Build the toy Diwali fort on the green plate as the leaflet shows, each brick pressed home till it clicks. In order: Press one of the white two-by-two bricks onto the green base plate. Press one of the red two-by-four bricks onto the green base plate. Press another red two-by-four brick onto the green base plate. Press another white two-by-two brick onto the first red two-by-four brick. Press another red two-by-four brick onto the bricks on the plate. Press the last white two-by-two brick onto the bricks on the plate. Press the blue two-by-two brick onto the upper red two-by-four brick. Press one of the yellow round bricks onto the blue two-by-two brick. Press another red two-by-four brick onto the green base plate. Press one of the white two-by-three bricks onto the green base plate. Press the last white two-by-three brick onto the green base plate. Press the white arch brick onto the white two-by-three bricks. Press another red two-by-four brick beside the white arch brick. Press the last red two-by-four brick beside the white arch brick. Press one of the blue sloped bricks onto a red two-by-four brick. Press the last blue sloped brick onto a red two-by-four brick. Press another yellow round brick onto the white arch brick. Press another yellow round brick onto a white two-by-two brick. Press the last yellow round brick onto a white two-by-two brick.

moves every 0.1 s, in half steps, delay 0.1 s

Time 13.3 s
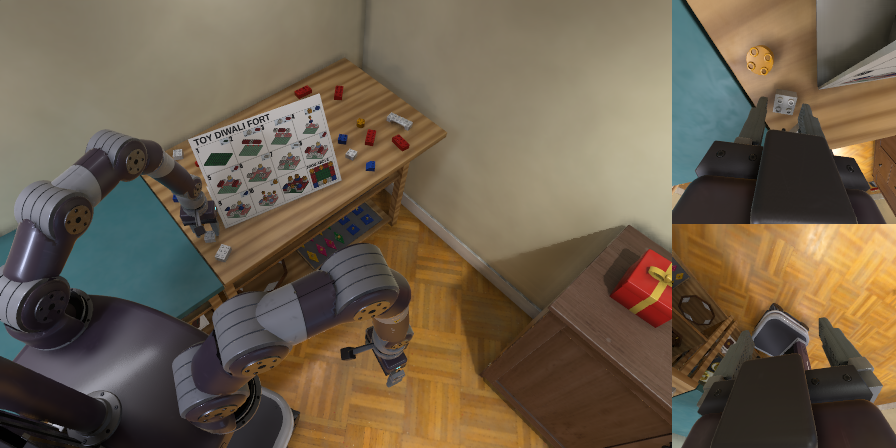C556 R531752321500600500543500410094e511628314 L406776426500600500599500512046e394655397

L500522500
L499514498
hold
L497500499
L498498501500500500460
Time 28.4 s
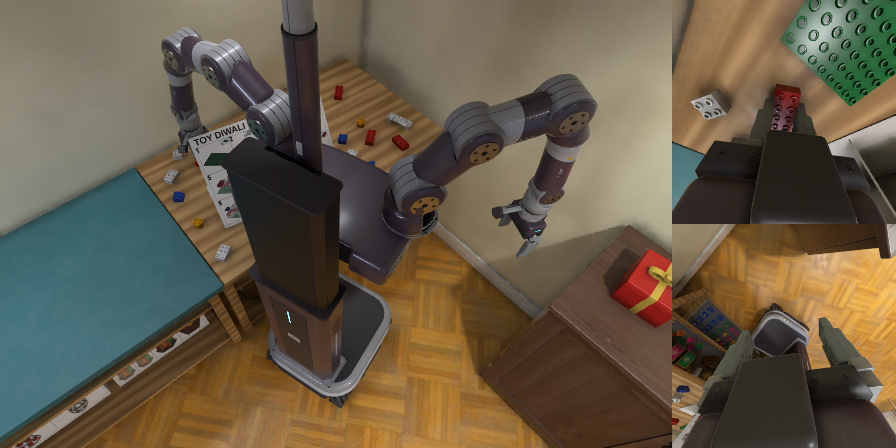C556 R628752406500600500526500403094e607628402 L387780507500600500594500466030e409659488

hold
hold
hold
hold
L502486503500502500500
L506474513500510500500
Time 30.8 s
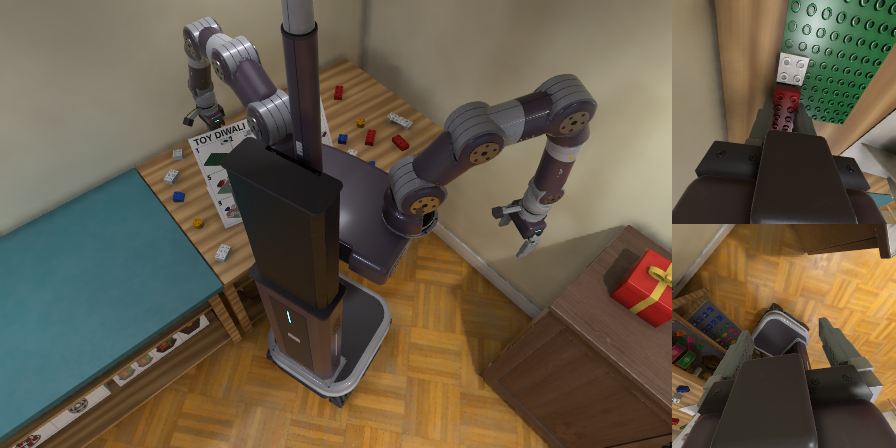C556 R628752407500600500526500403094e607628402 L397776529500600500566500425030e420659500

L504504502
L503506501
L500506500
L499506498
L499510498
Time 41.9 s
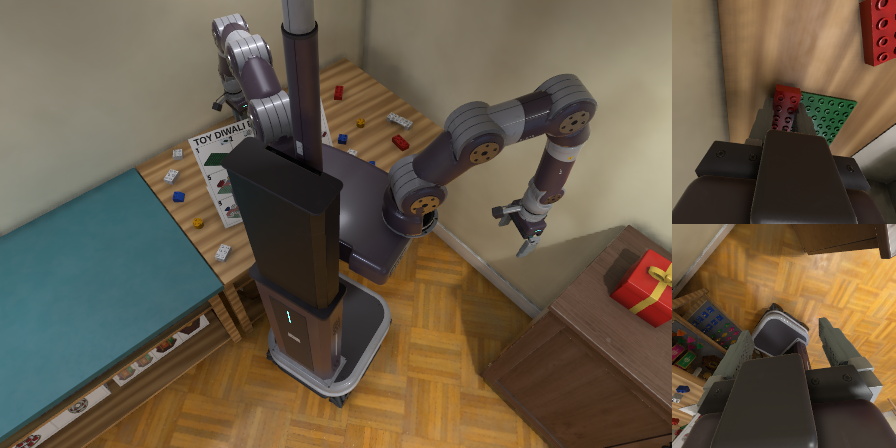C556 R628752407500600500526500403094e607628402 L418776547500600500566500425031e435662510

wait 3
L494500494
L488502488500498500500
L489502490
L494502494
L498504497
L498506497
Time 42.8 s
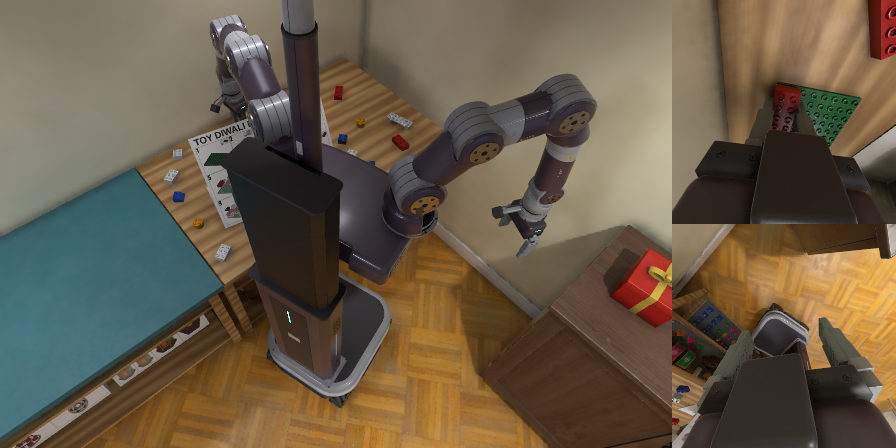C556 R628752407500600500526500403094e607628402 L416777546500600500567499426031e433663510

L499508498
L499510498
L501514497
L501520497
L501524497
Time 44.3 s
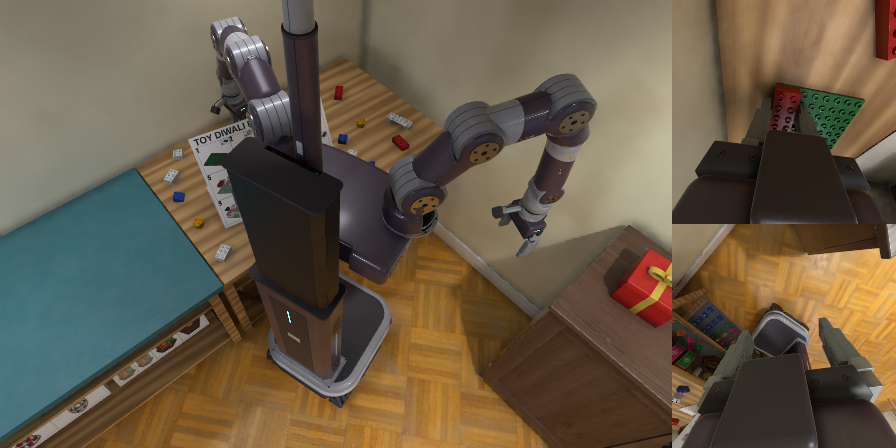C556 R628752407500600500526500403094e607628402 L416779546500600500567500426044e433664510

L499498498500500500500
hold
hold
hold
hold
hold
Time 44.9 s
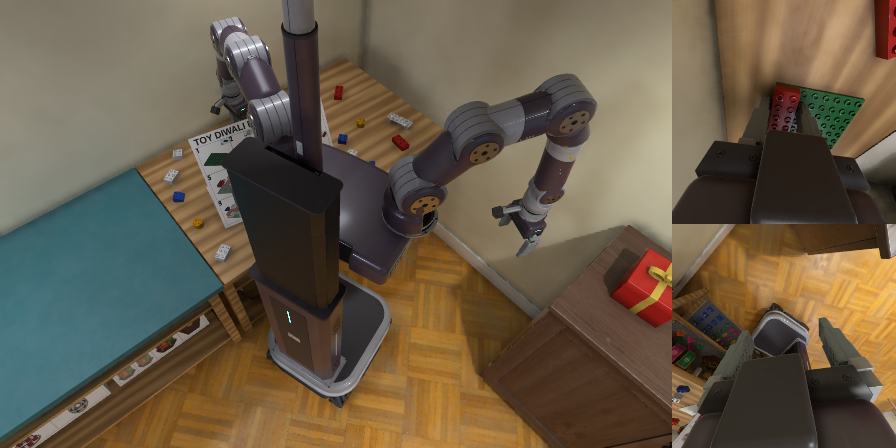C556 R628752407500600500526500403094e607628402 L415779545500600500567500426040e433664510

L500488500
L500474500
L499456498
L500446493
L497454476502496499500
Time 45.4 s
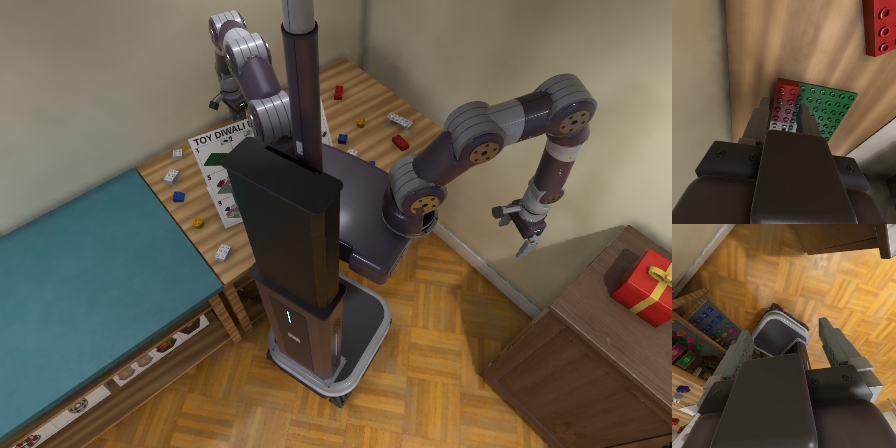C556 R628752407500600500526500403094e607628402 L415772546500600500567500426040e433660509

L491470454503488498505
L472478435507472496500
L453480419511460495500
L436484415513452494500
L425488419513450494500
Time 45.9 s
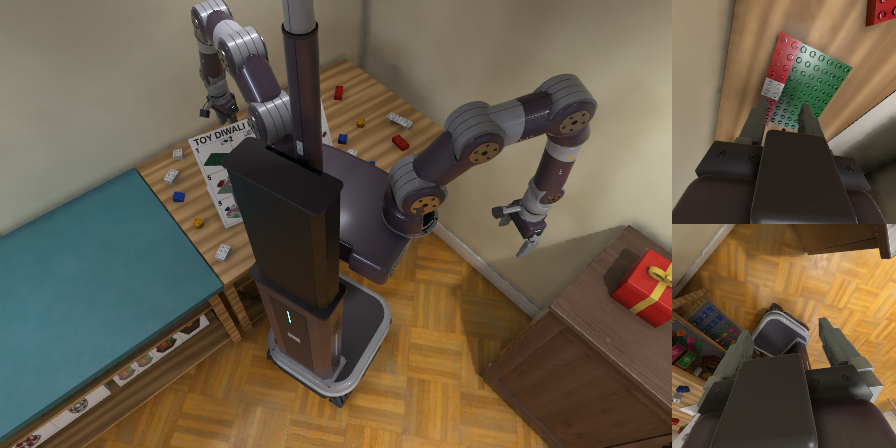C556 R628752407500600500526500403094e607628402 L410765533501600506580503440045e428647501

L416494427513450494500
L409498438512450497500
L402500450512450497500
L398502459514450496500
L397506474514452496500
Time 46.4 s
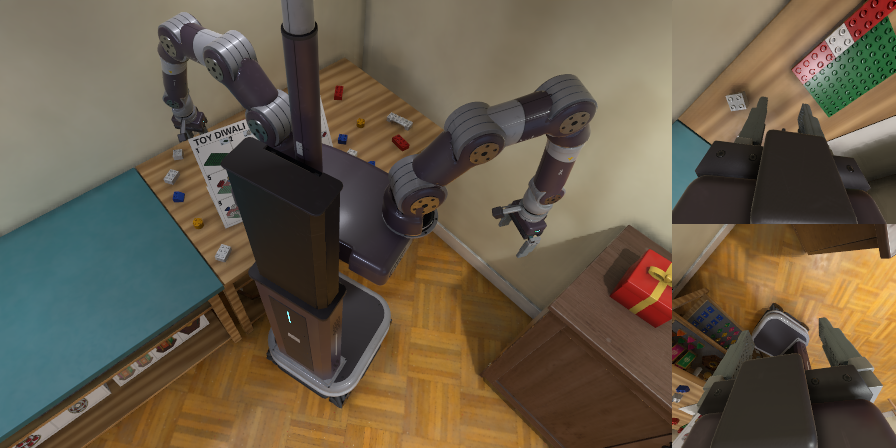C556 R628752406500600500526500403094e607628402 L383764514500598521599503488045e412646483

L404514488514456496500
L426522501511470498500
L450528507504486500500
L475530506
Re498500501 L494526501e490524506
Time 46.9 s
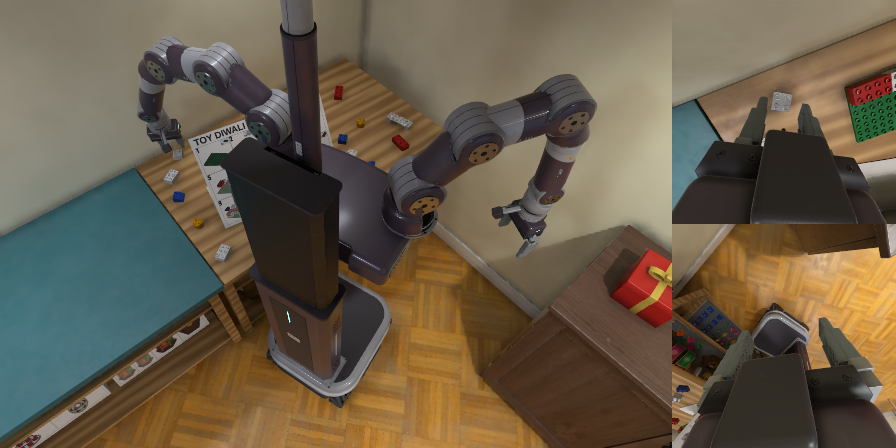C556 R628752406500600500526500403094e607628402 L363769512496596529599499516045e402657476

L500516500
hold
hold
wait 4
L503498501
hold
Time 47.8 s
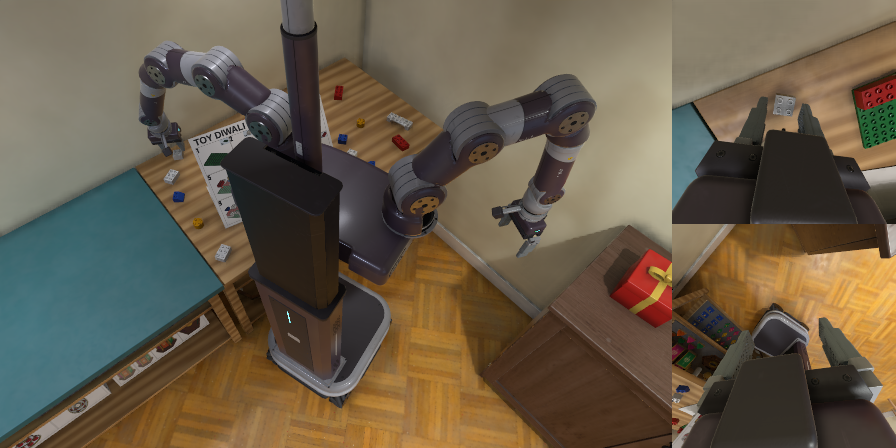C556 R628752406500600500526500403094e607628402 L363772512495596529599500516045e401661477

hold
L500498500
hold
L500500500
L502510499500498500500
L503520498
L503526498500498500500
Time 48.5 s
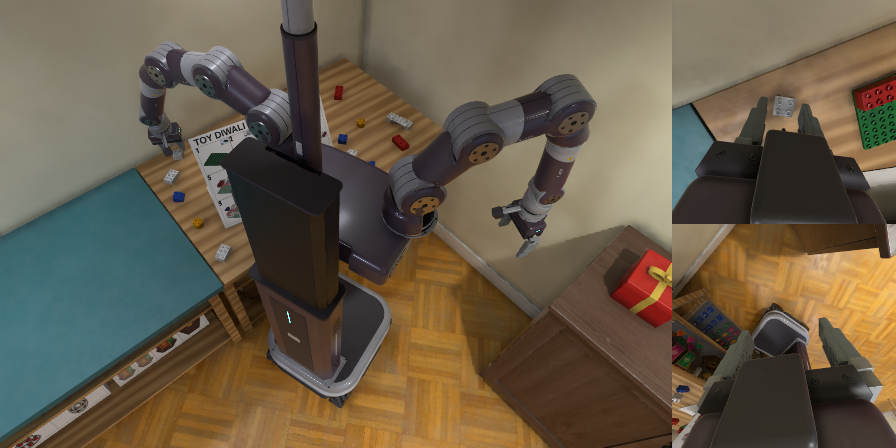C556 R628752406500600500526500403094e607628402 L363773513495596529599500517045e401662477

L502528499
L502520499
L502508499
hold
hold
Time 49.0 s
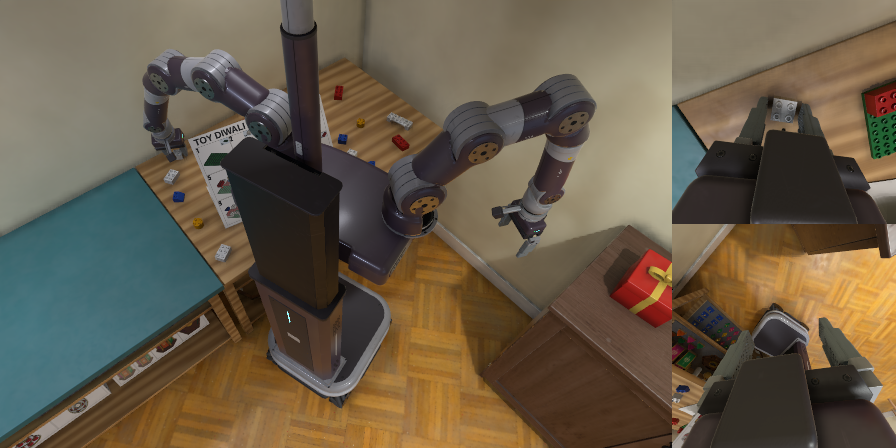C556 R628752406500600500526500403094e607628402 L363779513495596528598500518045e400667477

L500498500
L500500500500500500460
L500500500500500500460
L502498499501500502469
L502498499
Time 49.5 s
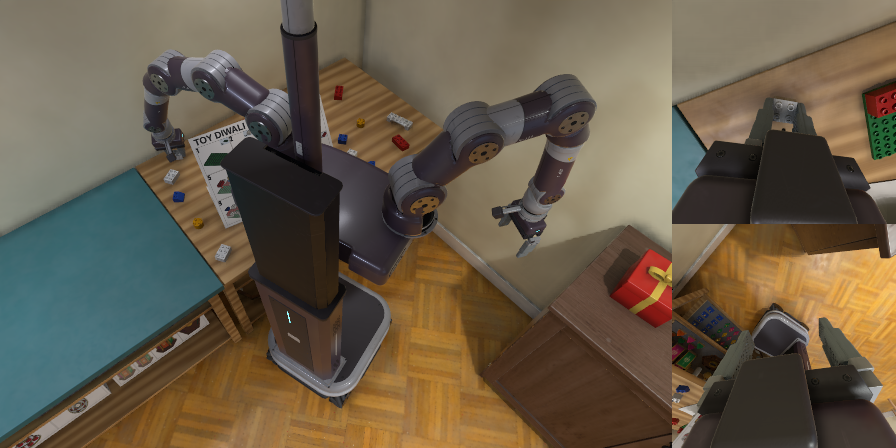C556 R628752406500600500526500403094e607628402 L363780513495596529598500518031e400667477

L500498500500500500500
hold
hold
L502498499
hold
L503492501
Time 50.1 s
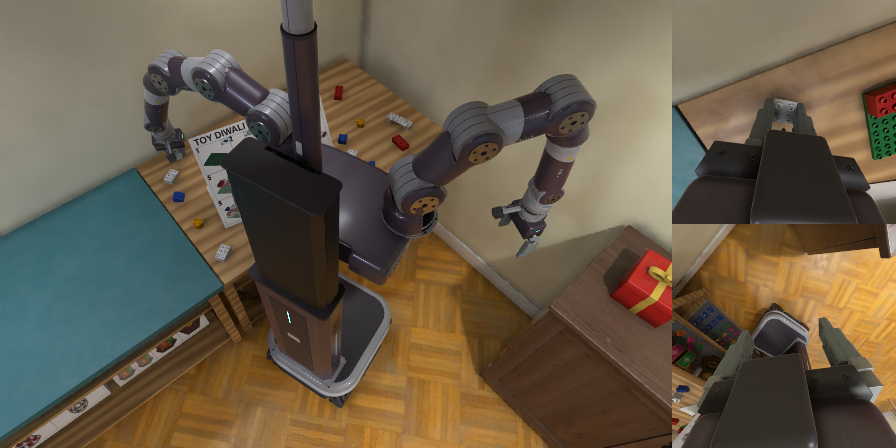C556 R628752406500600500526500403094e607628402 L363780513495596529598500518030e401667477

L507480503500498500500
L525470510499488498500
L551462523497472499500
L575462534496460500500
L591468543497452499500
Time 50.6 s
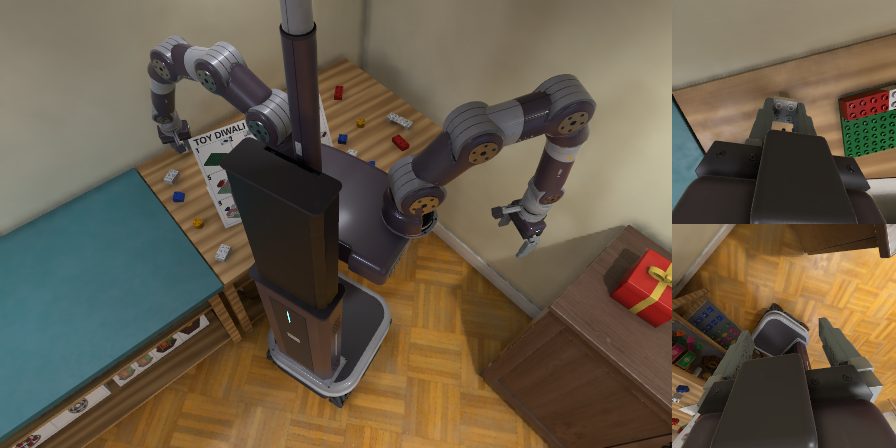C556 R627751406500600500526500403094e607628402 L371773516490596527595501532030e404659480

L595480545500452500500
L591490543503454501500
L571502532504466500500
L545508520502482499500
L520510509502494499500
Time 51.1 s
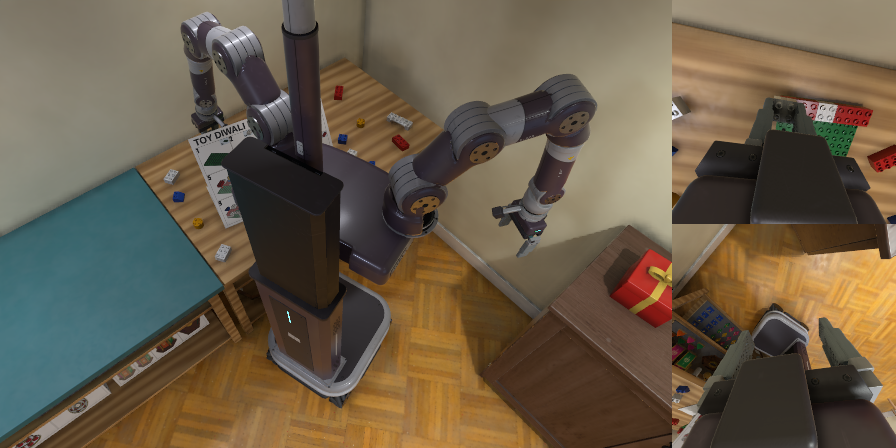C556 R628752407500600500526500403094e607628402 L392770526481596522577501564030e422651492

L507506503
hold
hold
hold
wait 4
L498500497
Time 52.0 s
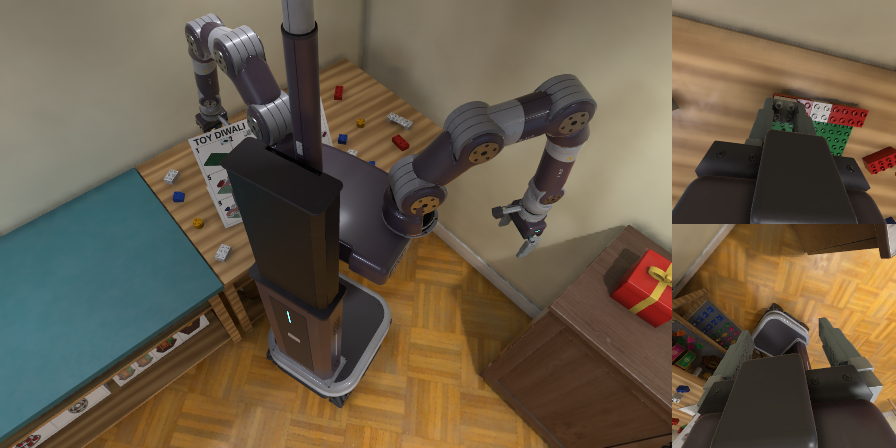C556 R628752406500600500526500403094e607628402 L395771528480596522575500566030e424653493

L498502497500498500500
L498504497
L499506498
L499510498
L501512497
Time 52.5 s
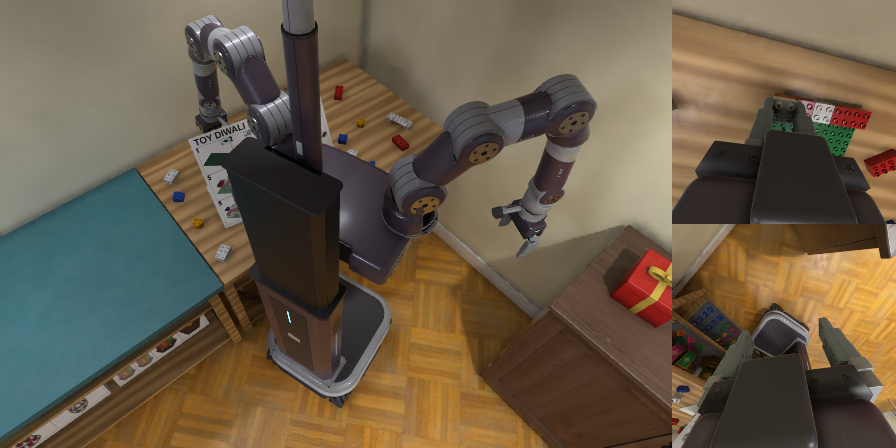C556 R628752406500600500526500403094e607628402 L394772527480596522574500567030e424654493

L499516498
L499518498
L499516498
hold
hold
L499508498
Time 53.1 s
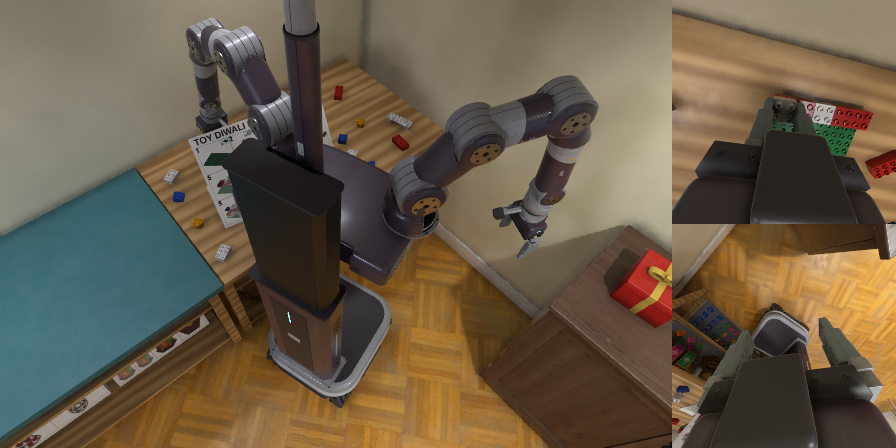C556 R628752406500600500526500403094e607628402 L394773527480595522574500567030e424655493

L499502498
L499500498
L499500498500500500514
L501500497500500500510
hold
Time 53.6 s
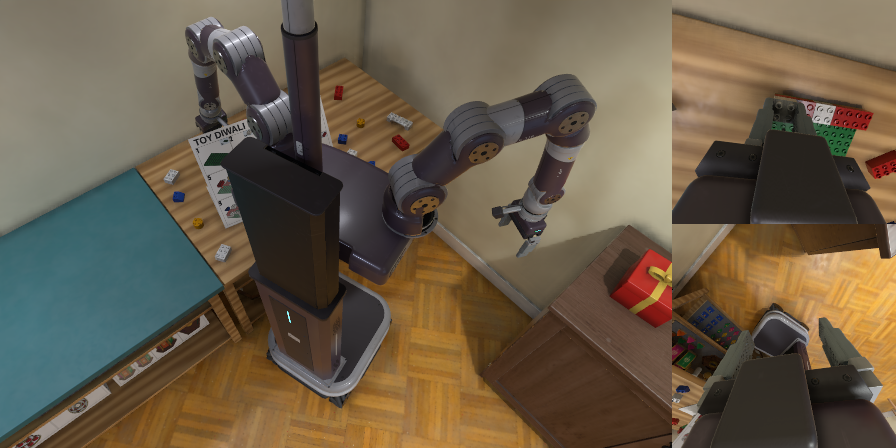C556 R628752407500600500526500403094e607628402 L394773527480596522574500567032e424655493

L499498498
hold
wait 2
L499484498
L499468498
L502452499
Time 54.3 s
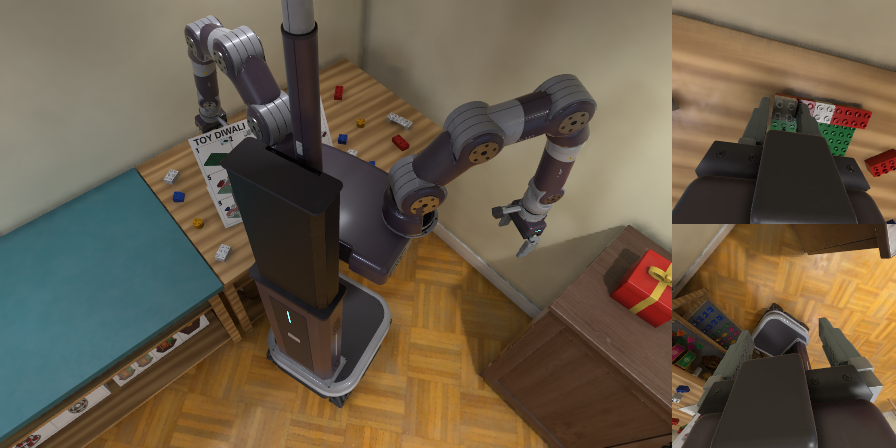C556 R628752407500600500526500403094e607628402 L394771527480596522574500567040e424654493

L507446503500502500500
L531462512499510498500
L552482520499518498500
L540494516500514500500
hold
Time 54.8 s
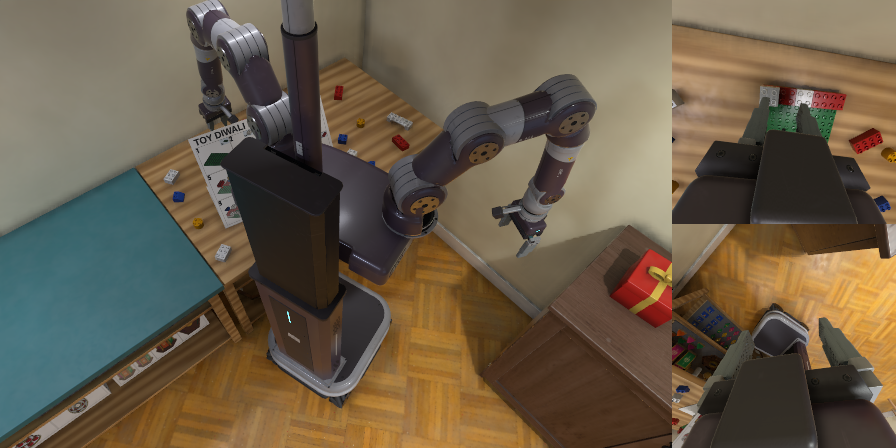C556 R628752406500600500526500403094e607628402 L401762530482596523580500560040e427644494

hold
hold
hold
hold
hold
L515500505497506499505
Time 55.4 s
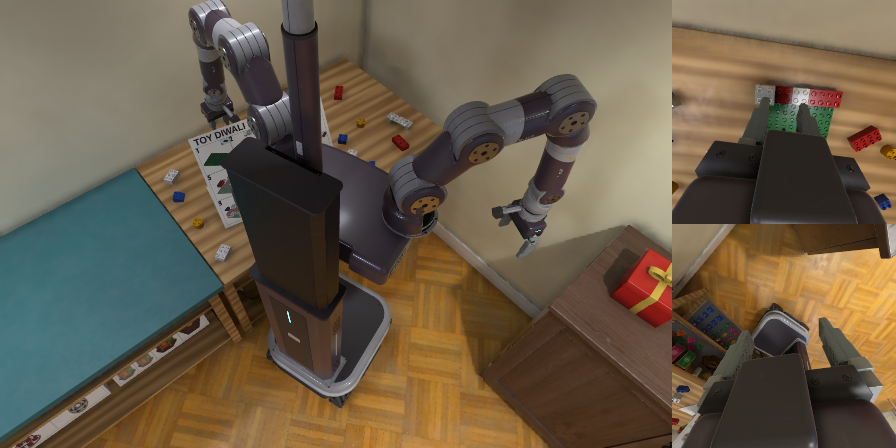C556 R628752407500600500526500403094e607628402 L402762530482596524580500560040e429644494

L558504523493528500500
L598508539486548497500
Re502500499 L618514540476556491500e553504559
L623520540469558488500
L629522539462566491500
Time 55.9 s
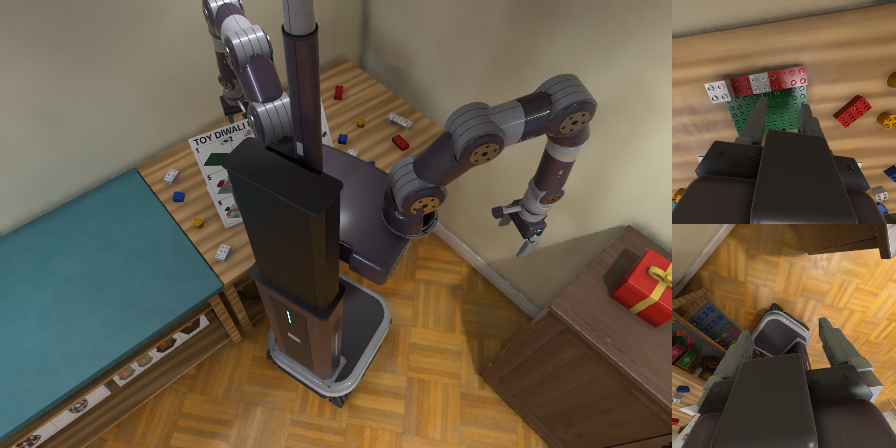C556 R628752407500600500526500403094e607628402 L421765538493598519594500533045e435643503

L624526539463570497500
L604528540481556500500
L584526538496542498500
L555520525501524497500
L529516513501510497500
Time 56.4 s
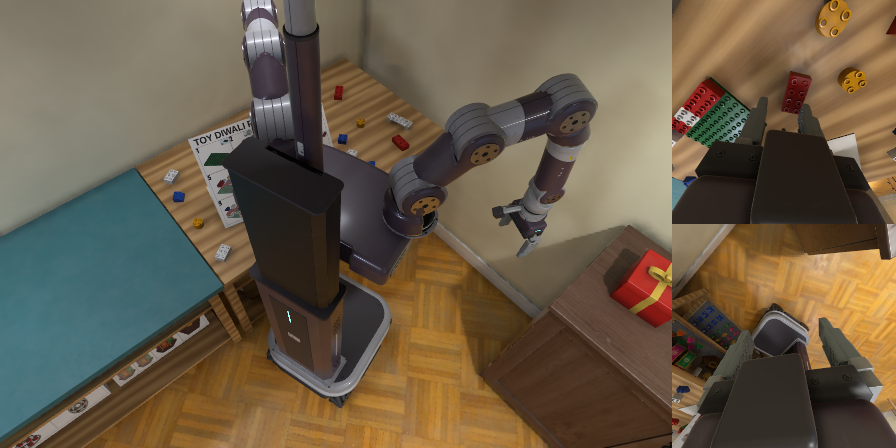C556 R628752407500600500526500403094e607628402 L448771547499600499599501485045e454653514

L510508505
hold
hold
hold
hold
hold
